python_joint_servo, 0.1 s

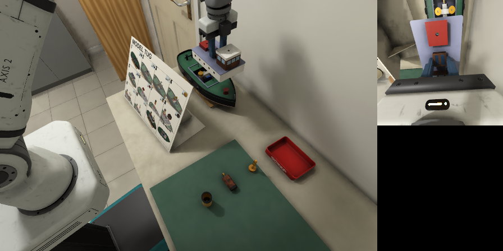R joints -3 42 76 0 62 100, 702 38 280, 0 1 -100, 99 -12 0, 31. Torso joints 604. Base. Camera 307 -386 675, 28 50 -82, 79 -60 -10
arm.servo_j([-0.056, 0.740, 1.320, 0.007, 1.078, 1.740])
arm.gripper.move(0.031)
torso.move(0.604)
base.move(0.000, 0.000, 0.000)

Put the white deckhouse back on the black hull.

arm.servo_j([-0.132, 0.793, 1.196, 0.008, 1.147, 1.814])
arm.gripper.move(0.020)
